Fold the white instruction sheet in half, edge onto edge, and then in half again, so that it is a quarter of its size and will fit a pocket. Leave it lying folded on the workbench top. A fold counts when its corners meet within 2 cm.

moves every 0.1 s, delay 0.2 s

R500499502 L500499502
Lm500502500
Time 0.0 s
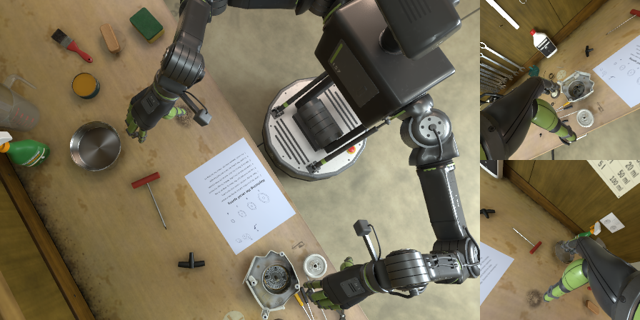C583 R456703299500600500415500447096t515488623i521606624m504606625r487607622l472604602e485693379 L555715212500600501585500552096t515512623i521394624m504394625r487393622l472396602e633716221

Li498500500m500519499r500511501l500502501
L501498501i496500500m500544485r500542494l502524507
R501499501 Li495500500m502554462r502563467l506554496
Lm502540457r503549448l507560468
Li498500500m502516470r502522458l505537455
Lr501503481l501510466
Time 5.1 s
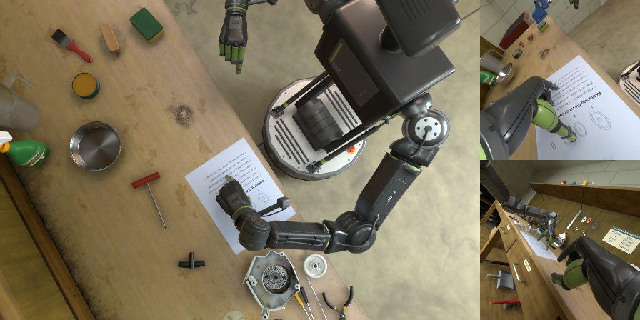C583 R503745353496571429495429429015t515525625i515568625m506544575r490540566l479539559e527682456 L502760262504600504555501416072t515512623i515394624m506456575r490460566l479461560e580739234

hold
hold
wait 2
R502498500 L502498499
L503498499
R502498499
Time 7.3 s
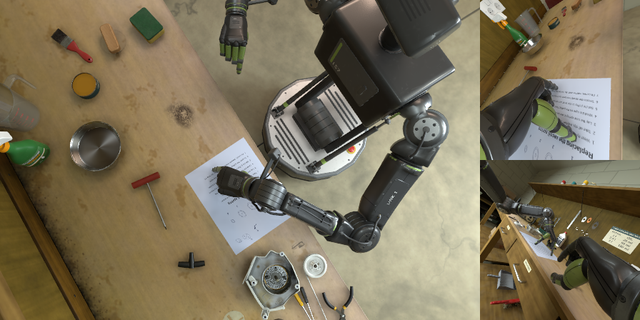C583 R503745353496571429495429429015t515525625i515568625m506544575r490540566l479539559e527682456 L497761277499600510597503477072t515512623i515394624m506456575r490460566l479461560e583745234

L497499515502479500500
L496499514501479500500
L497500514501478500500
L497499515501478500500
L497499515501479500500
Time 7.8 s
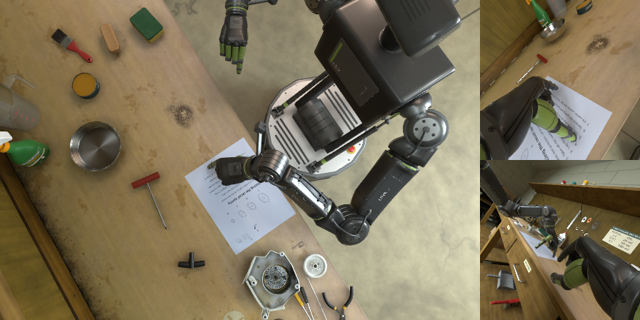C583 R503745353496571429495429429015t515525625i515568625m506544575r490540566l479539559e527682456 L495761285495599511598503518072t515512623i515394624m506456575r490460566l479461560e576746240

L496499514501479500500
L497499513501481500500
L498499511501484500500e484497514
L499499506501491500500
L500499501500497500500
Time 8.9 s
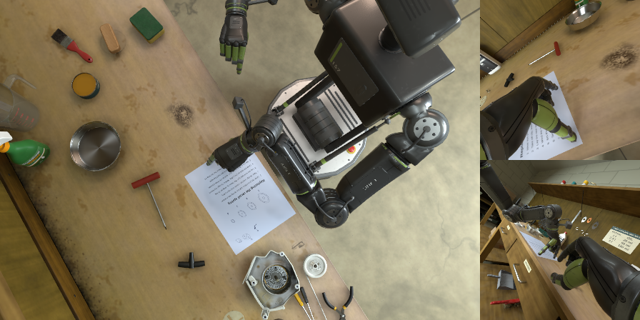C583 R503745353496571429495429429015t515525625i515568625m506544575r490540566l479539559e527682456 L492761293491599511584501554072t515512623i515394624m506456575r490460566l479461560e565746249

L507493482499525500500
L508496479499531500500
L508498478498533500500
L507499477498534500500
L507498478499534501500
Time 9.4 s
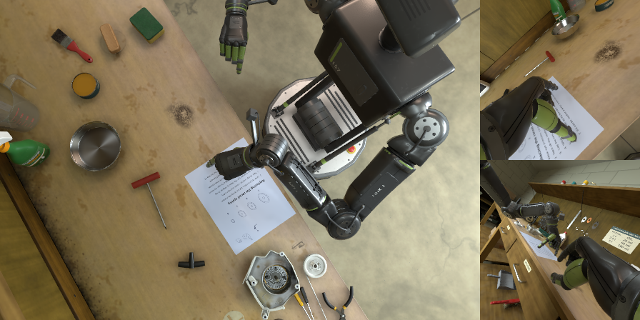C583 R503745353496571429495429429015t515525625i515568625m506544575r490540566l479539559e527682456 L495757284496599511599502517072t515512623i515394624m506456575r490460566l479461560e576744238

L508498478499534501500
L508499478498534500500
L507499478498534500500
L507499478498534501500
L508499479498533501500
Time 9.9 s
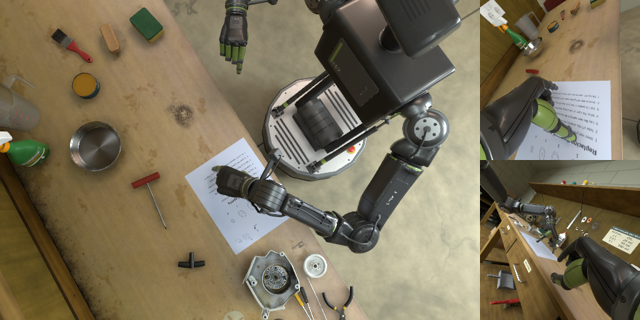C583 R503745353496571429495429429015t515525625i515568625m506544575r490540566l479539559e527682456 L499757273502600508589502454072t515512623i515394624m506456575r490460566l479461560e582741233

L508500482498529500500
L506505487499519500500
L505509492499510500500
L504511495
L503509497
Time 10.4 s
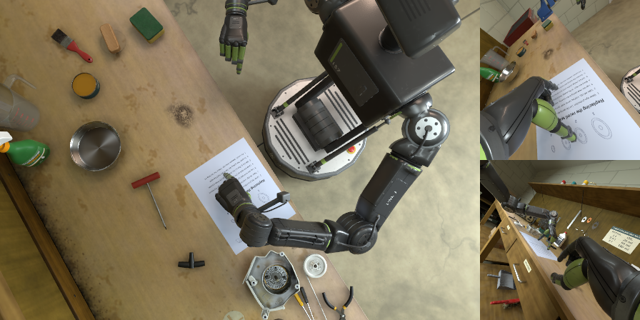C583 R503745353496571429495429429015t515525625i515568625m506544575r490540566l479539559e527682456 L501758264504600505558502418072t515512623i515394624m506456575r490460566l479461560e580738234

L502505498
L502501499
hold
hold
hold
hold
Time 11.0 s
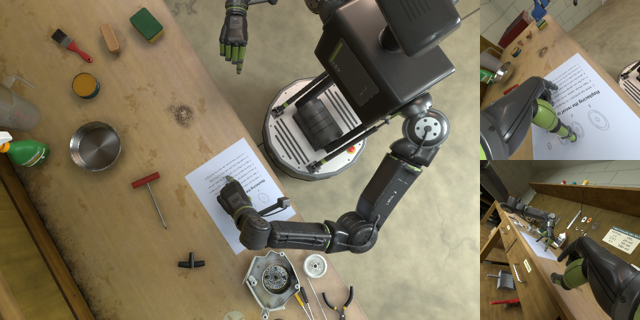C583 R503745353496571429495429429015t515525625i515568625m506544575r490540566l479539559e527682456 L502762262504600504555501417072t515512623i515394624m506456575r490460566l479461560e581740234

L501500500
hold
hold
L501502500
L501504500
hold
L501504499
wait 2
L500504504501494500500t501499501i500499500
L498504508501487500500
L496504512501482500500
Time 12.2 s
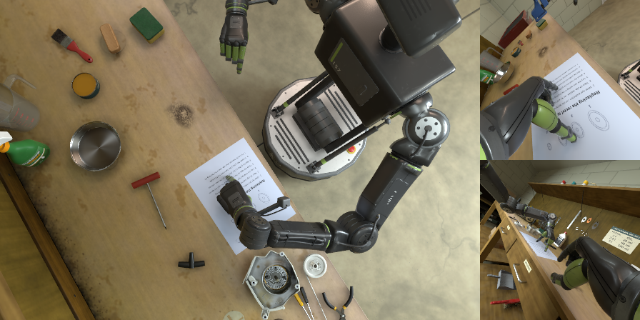C583 R503745353496571429495429430015t515525625i515568625m506544575r490540566l479539559e527682456 L502762262504600504556501417072t515513623i515395624m506456575r490460566l479461560e581740234

L496504514502479500500t502496501i500498499
L496504515502478500500
L496504515502477500500i500497499
L496503515502477500500t503494503i500496499
L496503515502478500500
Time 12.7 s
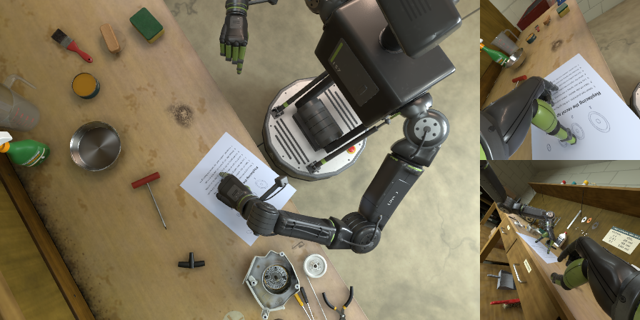C583 R503745353496571429495429429015t515525625i515568625m506544575r490540566l479539559e527682456 L500762269502600507582502442074t514515622i515396624m506456575r490460566l479461560e584743233

L496503516502478501500t505492503
L496503516502478501500i500499500
L496503516502478501500t504491503i499500500
L496504516502478501500i500501500
L496504516502478501500i500501500
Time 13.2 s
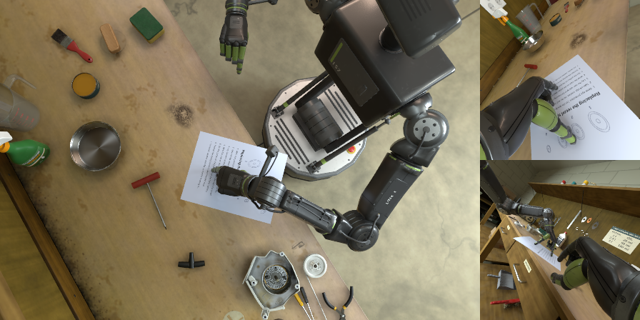C583 R503745353496571429495429429015t515525625i515568625m506544575r490540566l479539559e527682456 L497762277500600509598502480074t514514622i515394623m506456575r490460566l479461560e582745236

L496504516502477501500t504493502
L496504516502477502500i500499500
L496504516502478502500t505494502
L496504516501478501500e482503516
L496504516501478501500t505495502
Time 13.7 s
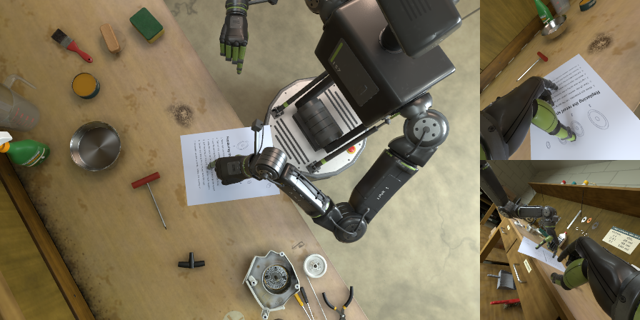C583 R503745353496571429495429429015t515525625i515568625m506544575r490540566l479539559e527682456 L494762285496599511598501521071t514511623i515394623m506456575r490460566l479461560e574748242

L496504514501480502500
L497504512500483502500t504496501
L499504507500490501500t503497501
hold
L500504500499499501500
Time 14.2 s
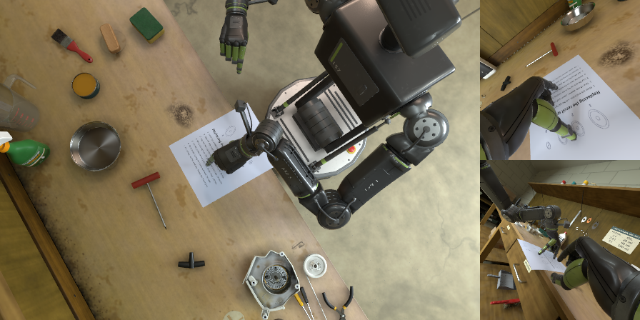C583 R503745353496571429495429429015t515525625i515568625m506544575r490540566l479539559e527682456 L492762293492599512585500552070t516510624i515394624m506456575r490460566l479461560e565748250

L500504500499499501500t502498500
hold
R500501499499499500500t500499500
R501512493496498500500 L501503500
R502525486492497501500i500501500
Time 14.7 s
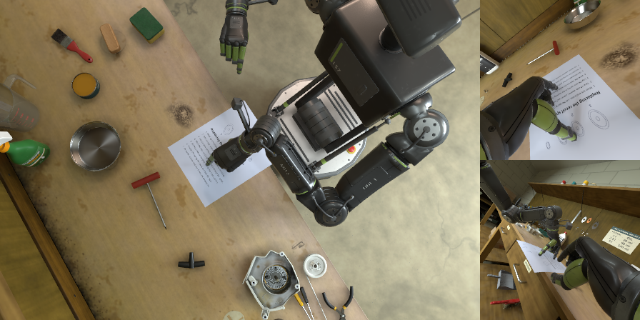C583 R503745353496571429496429430015t515525625i515568625m506544575r490540566l479539559e527683456 L492762293493599512584500554071t516512623i515394624m506456575r490460566l479461560e565748251

R503534481489496501500 Lt502498500
R503537478488495500500 Lt501497500
R504532477490496500500 Lt502497500
R503524477493497500500 Lt502496501
R503513476 Lt503496501
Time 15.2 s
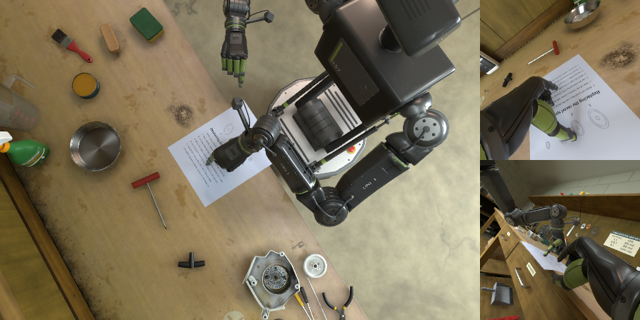C583 R504761343502557418500418443016t515525624i516569625m506544575r490540566l479539559e516717457 L492762293493599512584500554071t516511622i515394624m506456575r490460566l479461560e565748251

R502505476499500500500 Lt501496501
R501500477 Li500501500
R501498480t500506500i499497500 Lt500496501
R501498486
R501499492t500506500i500496500 Lt499496501
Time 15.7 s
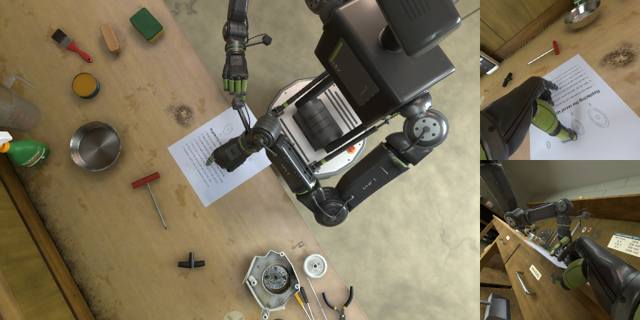C583 R505765331503553415502415447016t515525625i516569625m506544575r490540566l479539559e514736452 L492762293492599512584500554070t517511622i515395624m506456575r490460566l479461560e565748251

R501499496t500505500i500496500 L501499500e500496497
Rt500505500i500496500 L501495498e500491494
Rt500505500i500496500 L500488492501500502500e502486489
Rt500505500i501496500 L499483485504500503500t499501500e506488487
Rt500505500i501496500 L497487470508500505500t499503500e519498481
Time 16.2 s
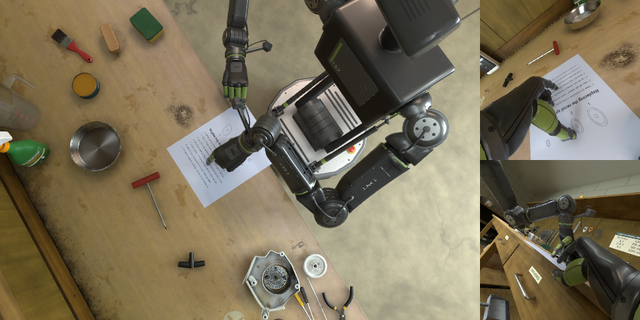C583 R505765328503553415501415447004t515534625i515563625m506543574r490540566l479539559e513738451 L492761292492599511584500554067t516508623i515395623m506456575r490460566l479461560e565745248

Rt500505500i500496500 L495494457511501506500t499504500
Rt500505500i500496500 L495500451513501507500e533514481
Rt500506500i500496500 L496502453512501507500e530516487
Rt500506500i501495500 L498507467508501505500
Ri501495500 L499511482505500503500
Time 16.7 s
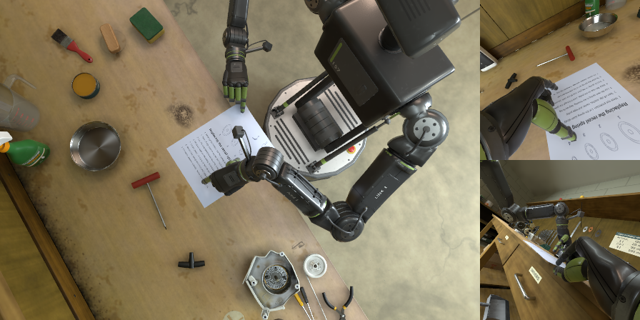C583 R505765327503553415501415447000t515541625i516557625m506543575r490540566l479539559e513738451 L488757273483594529585499553071t515512623i515395623m506456575r490460566l479461560e579748239

Rt500505499i501493499 L500514493
Ri501492498 L501512498
Rt500508498 L501507500
Rt501514496i502488496m500500498r500500498l500500499
Rt501519494i503484494m500500497r500500497l500500497
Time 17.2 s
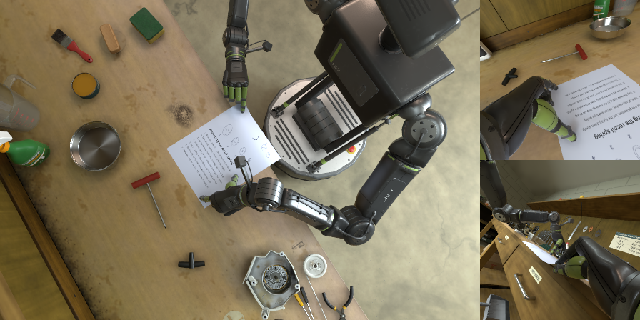C583 R505765328503553415501415447000t515541626i516556627m506543575r490540566l479539559e513738451 L487762266479591535585499553071t515512623i516395624m506456575r490460566l479461560e584752238

Rt501519493i503483493m500500497 Lt499500500i499499500
Rm500500497r500500497l501501497
Rm500500497r500500497
Rm500500497l501501498 Lt499501500i499499499
Rm500500497r500500497l500500498
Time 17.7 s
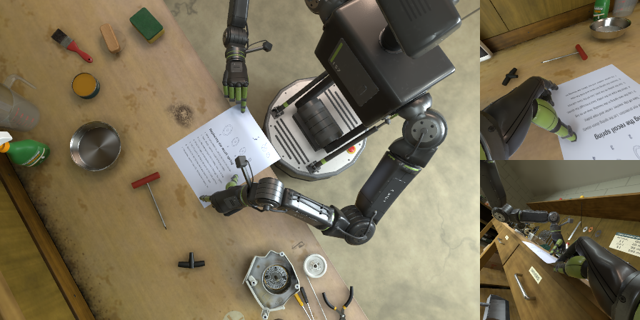C583 R505765328503553415501415447000t515544625i516556626m506544571r490540562l479540556e513738451 L487762266479591535585499553071t516512623i516395624m506456575r490460566l479461560e584752238

Rm500500497l500500498 L501504501500500499500
Rm500500497r500501497l500500498
Rm500500497l500501498 Li499500500
Rm500500497 Li499501500
Rr499501499 Lt498500500i498503501
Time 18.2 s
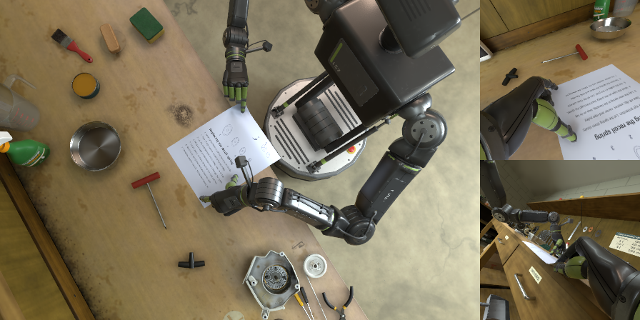C583 R505765328503553415501415447000t515544625i516556626m506544566r491541558l479540552e513738451 L487762266479591535585499553072t516512623i516395623m506456575r490460566l479461560e583752238

Rm500501498l500501499 Li498504501
Rr499501499 Li499506502
Rr500501499 Li499507502
Rr500501499 Li499508502
Li499508502
Li499508502
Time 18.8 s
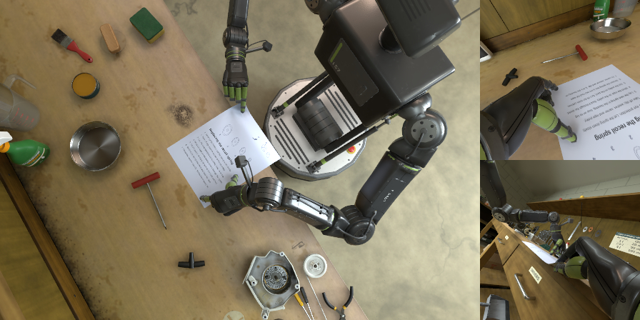C583 R505765328503553415501415447000t515544625i516556626m506545563r490542556l478542551e513738451 L487762266479591535585500553072t515513623i515396624m506456575r490460566l479461560e583752238

Li499509502
Li500509502
Lt498498500i500509502
Li500509502
hold
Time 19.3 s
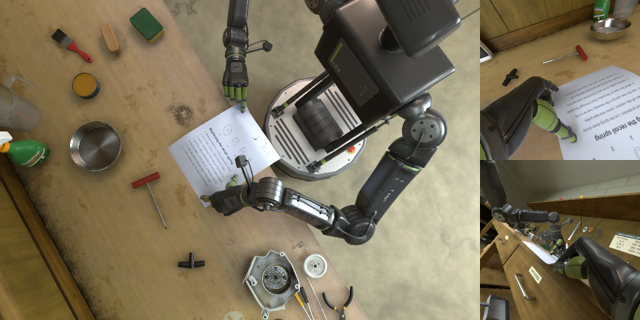C583 R505765328503553415501415447000t515544625i516556626m506545563r490543556l478542551e513738451 L487762266478591535585500553071t515513623i515399625m506456575r490460566l479461560e584752238

L502505501t499498501i500509502
hold
Lt499497501i499509502
hold
hold
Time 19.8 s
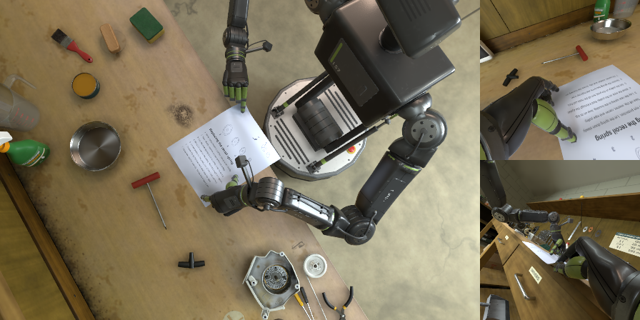C583 R505765328503553415501415447000t515544625i516556626m506545563r490543556l478542551e513738451 L487762266478591534585500553070t515513623i516400625m506456575r490460566l479461560e584752238

hold
Li499508501
Li499507501
hold
Lt498497501
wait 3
Li499508501
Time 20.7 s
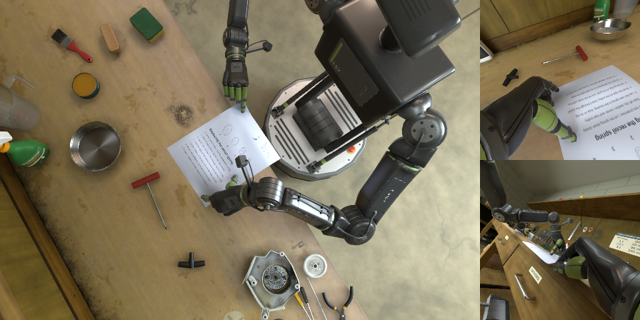C583 R505765328503553415501415447000t515544625i516556626m506545563r490543556l478542551e513738451 L487762266478591535585500553068t515512623i515401625m506456575r490460566l479461560e584752238

hold
hold
Li499508502
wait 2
R500494499500501495500
R498486499499503486500 Li499507501
R497481499499504480500
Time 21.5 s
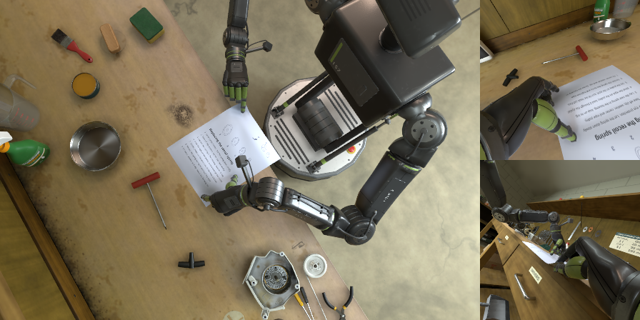C583 R505765328503553415501415447000t515544625i516556626m506545563r490543556l478542551e513738451 L487762266478591535585500553068t515512623i515401626m506456575r490460566l479461560e584752238

R496479498500504479500 Li499506501
R494479496501504478500i503483494 Lt499498500
R493480495501504478500
R492479494502505478500 Lt499499500
R491478493503505477500t500518494
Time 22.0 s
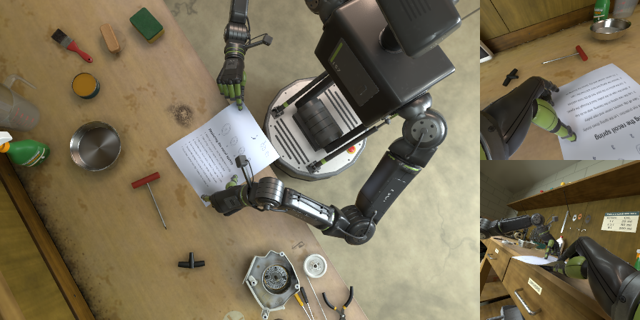C583 R503755327517549414465421449000t516543625i518556626m506545563r490543556l478542551e513735452 L487762266478591535585500553068t515512623i515401626m506456575r490460566l479461560e584752238

R489479492504505477500
R488480492505505477500e512544487
R486482493506505476500e507543481
R483483491507506476500 Lt499498500
R483485490508507476500
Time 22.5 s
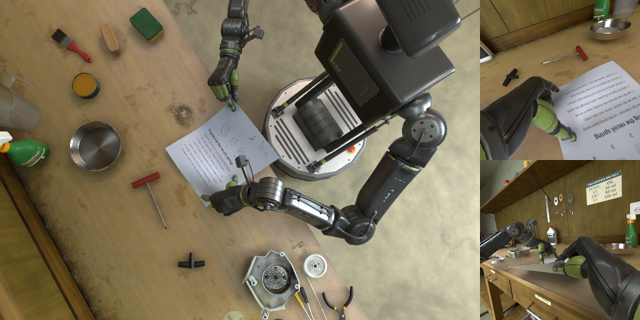C583 R498744323530545416432448448000t517544626i519556627m506545562r490543556l478542551e517751447 L487762266478591535585500553068t515512623i515401626m506456575r490460566l479461560e584752238

R482486489509507477500
R482488488510507477500i500482493 Lt499497500
R482491488512507477500 Lt499496500
R481493488512507477500 Lt499496501
R480494487512508478500 Lt499496501
